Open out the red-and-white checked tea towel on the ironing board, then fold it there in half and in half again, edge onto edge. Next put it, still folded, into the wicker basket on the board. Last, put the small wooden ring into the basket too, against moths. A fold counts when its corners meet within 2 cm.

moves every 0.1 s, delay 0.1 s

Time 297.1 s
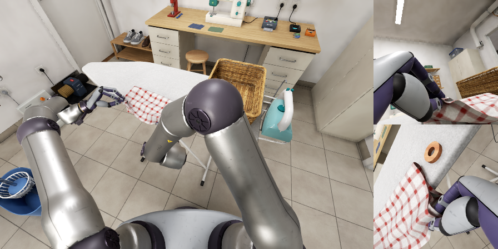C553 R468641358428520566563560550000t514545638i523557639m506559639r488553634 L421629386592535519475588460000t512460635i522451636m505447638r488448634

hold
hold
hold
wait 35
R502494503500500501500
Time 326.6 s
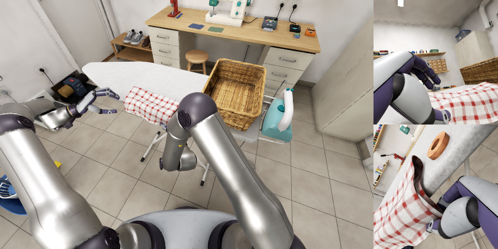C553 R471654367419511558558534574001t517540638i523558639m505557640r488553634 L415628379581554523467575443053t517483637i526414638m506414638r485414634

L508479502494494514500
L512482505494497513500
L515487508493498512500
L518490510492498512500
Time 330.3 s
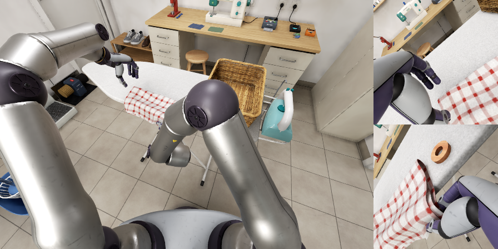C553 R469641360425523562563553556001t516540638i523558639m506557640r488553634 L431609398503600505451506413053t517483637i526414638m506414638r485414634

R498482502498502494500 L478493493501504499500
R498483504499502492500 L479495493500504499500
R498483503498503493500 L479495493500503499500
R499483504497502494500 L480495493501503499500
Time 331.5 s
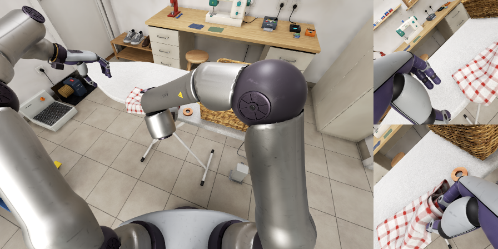C553 R467620365435548559576545547001t516540638i523558639m506557640r488553634 L405602389509599511438514423053t517483637i526414638m505414638r485414634

R499486504504494489500 L489499493500502499500
R498486504504494488500 L490501494500503499500
R498485504504494487500 L490500494
R498485505504495487500 L490500494500502500500
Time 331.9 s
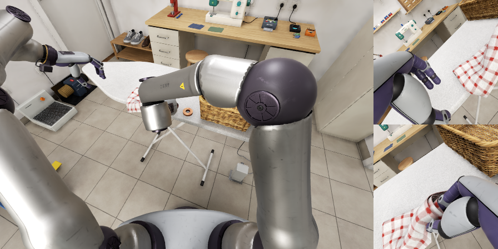C553 R467614366439557556578529555001t516540638i523558639m505557640r488553634 L400602386510599511436515425053t517483637i526414638m505414638r485414634

R498485505504495487500 L490499494501502499500
R497485505504495487500 L490501493501502499500
R498485504504495487500 L490500493500502499500
R498485504503495487500 L490500493500503499500
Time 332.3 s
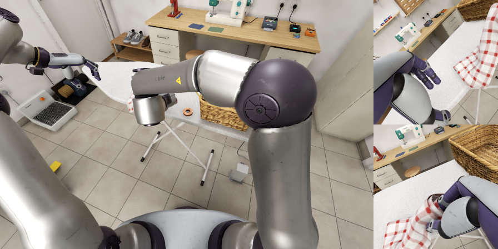C553 R466608368447565555577510563001t517541638i523558639m505557640r488553634 L396602383512599511434517427053t517483637i526414638m505414638r485414634

R497484505503495487500 L489501493501503499500
R497484505503496486500 L489500493501502499500
R498485505502496486500 L489500493501502499500
R497484505502496486500 L489500493501502500500
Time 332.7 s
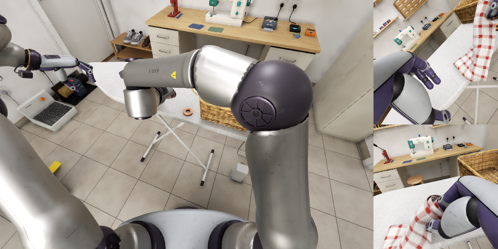C553 R466602370458573553573492568001t517541638i523558639m505557640r488553634 L392602380514598513431519430053t517483637i526414638m505414638r485414634

R497483505502497486500 L489500492501503500500
R496481506501496487500 L490500494501502499500
R496477508501495487500 L493500496501501499500
R496473510502494486500
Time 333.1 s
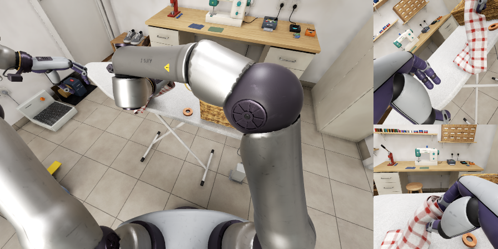C553 R465593373471580552565477572001t517541638i523558639m505557640r488553634 L387602377515598514429520432053t517483637i526414638m506414638r485414634

R496472511502493486500 L499500500500501500500
R496470512502493486500 L500500500
R496469513502494486500
R495468512502494485500
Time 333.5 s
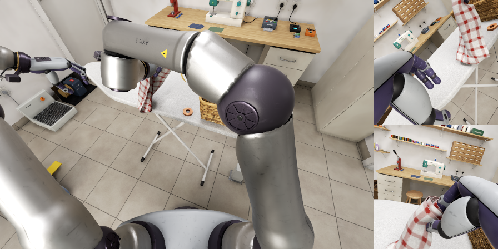C553 R463581378483584552551463577001t517540638i523558639m505557640r488553634 L387602377515598514429520433053t517483637i526414638m505414638r485414634

R495468513502494485500
R496471514504493487500
R498473515506492489500
R500477515507492490500
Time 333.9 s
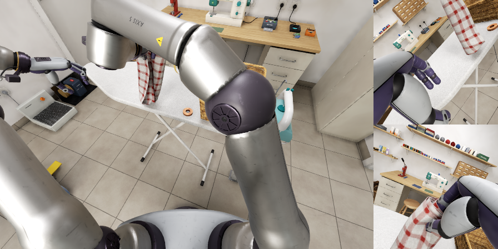C553 R462568384495584555534450580001t517541638i523558639m506557640r488553634 L387602377515598514429520433053t517483637i526414638m505414638r485414634

R500480516508492491500
R500482516508492491500
R501482515508492491500
R501485513507493493500
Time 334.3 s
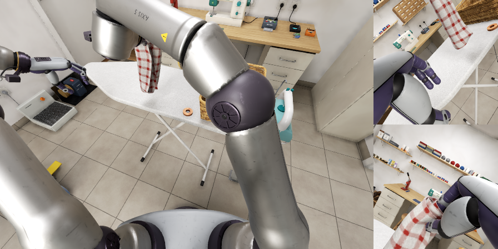C553 R463560391500578563517438577001t518541638i523559639m506557640r488553634 L387602377515598514429520433053t517483637i526414638m506414638r485414634

R500488510506495495500t505546476
R500493506504497497500
hold
R500500500
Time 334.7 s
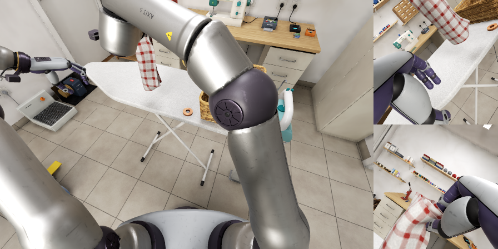C553 R463556394500574567510433573000t518541638i523559639m505557640r488553634 L387602377515598514429520433053t517483637i526414638m505414638r485414634

hold
hold
hold
hold
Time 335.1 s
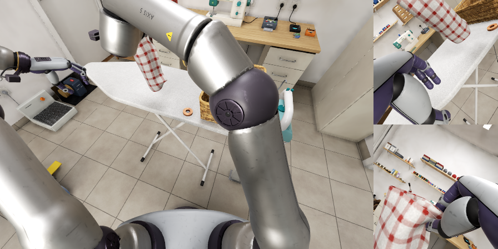C553 R463556394500574568510433573000t518541638i523559639m506557640r488553634 L387602377515598514429520433053t517483637i526414638m506414638r485414634

hold
hold
hold
hold
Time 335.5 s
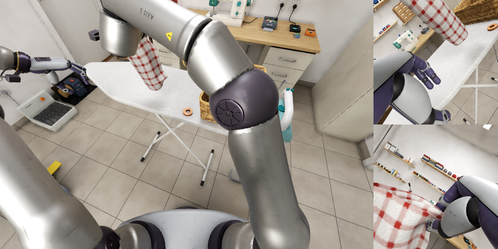C553 R463556394500574568510433573000t518541638i523559639m506557640r488553634 L387602377515598514429520433053t517483637i526414638m506414638r485414634

hold
hold
hold
hold
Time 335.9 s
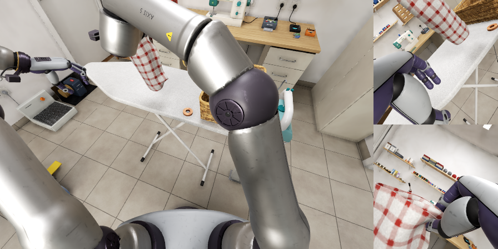C553 R463556394500574568510433573000t518541638i523559639m505557640r488553634 L387602377515598514429520433053t517483637i526414638m506414638r485414634

hold
hold
hold
hold
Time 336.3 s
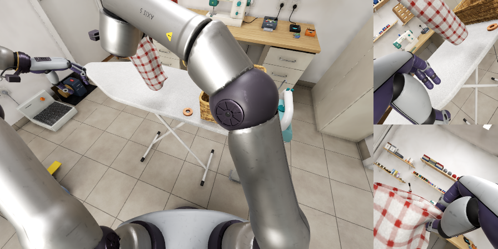C553 R463556394500574568510433573000t518541638i523559639m505557640r488553634 L387602377515598514429520433053t517483637i526414638m505414638r485414634

hold
hold
hold
hold
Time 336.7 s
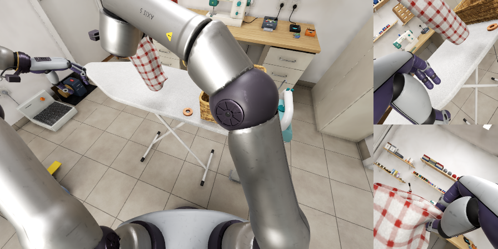C553 R463556394500574568510433573000t518541638i523559639m505557640r488553634 L387602377515598514429520433053t517483637i526414638m505414638r485414634

hold
hold
hold
hold
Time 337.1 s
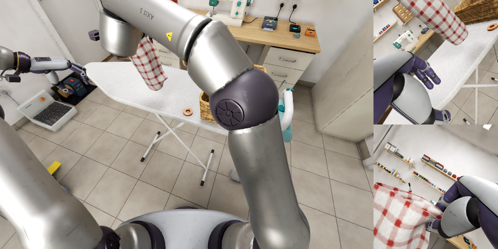C553 R463556394500574568510433573000t518541638i523559639m506557640r488553634 L387602377515598514429520433053t517483637i526414638m506414638r485414634

hold
hold
hold
hold
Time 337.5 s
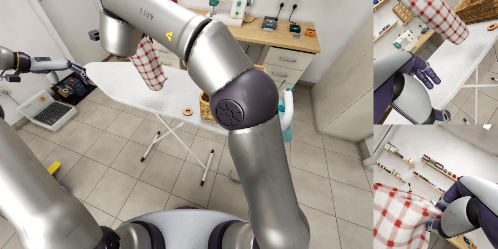C553 R463556394500574568510433573000t518541638i523559639m506557640r488553634 L387602377515598514429520433053t517483637i526414638m505414638r485414634

hold
hold
hold
hold
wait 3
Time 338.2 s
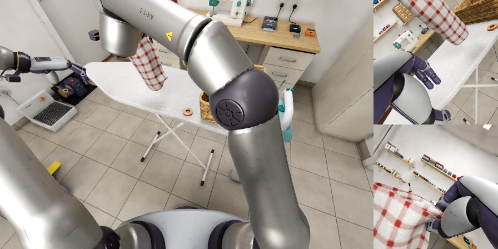C553 R463556394500574568510433573000t518541638i523559639m505557640r488553634 L387602377515598514429520433053t517483637i526414638m505414638r485414634

hold
hold
hold
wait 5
R504501509501500499500
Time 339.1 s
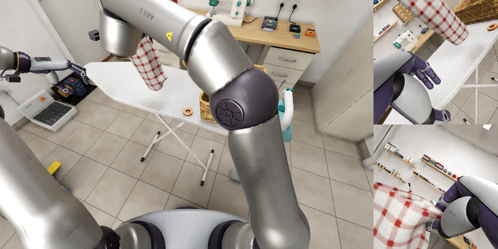C553 R463556394500574568510433573000t518541638i523559639m505557640r488553634 L387602377515598514429520433053t517483637i526414638m506414638r485414634

R509502518503500498500
R513504526505500498500
R514504528507500498500
R515506531507501498500
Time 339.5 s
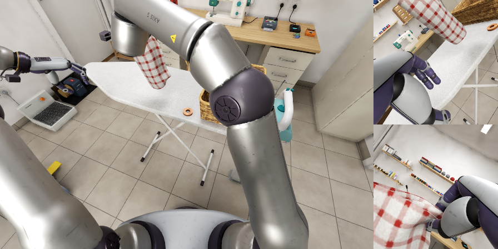C553 R468557404502569572508428569000t518541638i523559639m505557640r488553634 L387602377515598514429520433053t517483637i526414638m505414638r485414634

R515506530507500498500
R514508528507500498500
R514509525506501498500
R513511524506501499500
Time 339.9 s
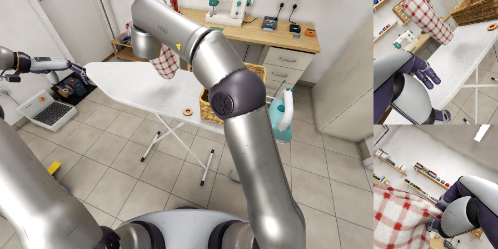C553 R474561417505562578506422562000t518541638i523559639m506557640r488553634 L387602377515598514429520433053t517483637i526414638m506414638r485414634

R514511523507500499500
R513513523506500499500
R513511522506500499500
R512510520506500499500
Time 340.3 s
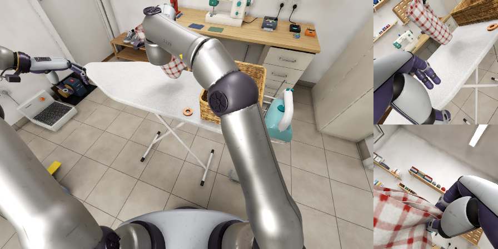C553 R480565427506555583505416555000t518541638i523559639m505557640r488553634 L387602377515598514429520433053t517483637i526414638m506414638r485414634

R510509517505499499500
R506505510
hold
hold
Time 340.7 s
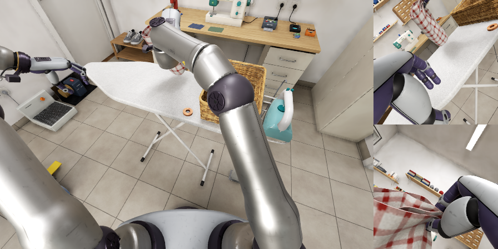C553 R483567432506551586504414551000t518541638i523559639m505557640r488553634 L387602377515598514429520433053t517483637i526414638m506414638r485414634

hold
hold
hold
hold
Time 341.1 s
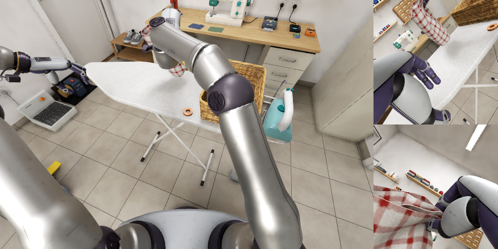C553 R483567431506551586504414551000t518541638i523559639m506557640r488553634 L387602377515598514429520433053t517483637i526414638m506414638r485414634

hold
hold
hold
hold
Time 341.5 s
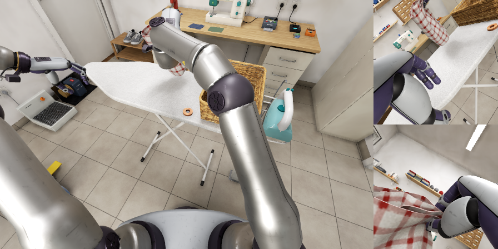C553 R483567431506551586504414551000t518541638i523559639m505557640r488553634 L387602377515598514429520433053t517483637i526414638m506414638r485414634

hold
hold
hold
hold
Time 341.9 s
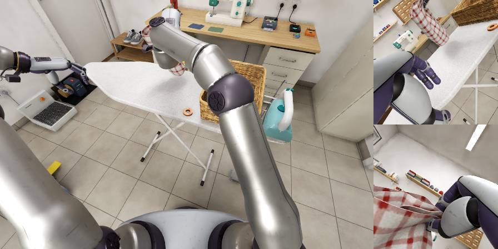C553 R483567431506551586504414551000t518541638i523559639m505557640r488553634 L387602377515598514429520433053t517483637i526414638m506414638r485414634

hold
hold
hold
hold
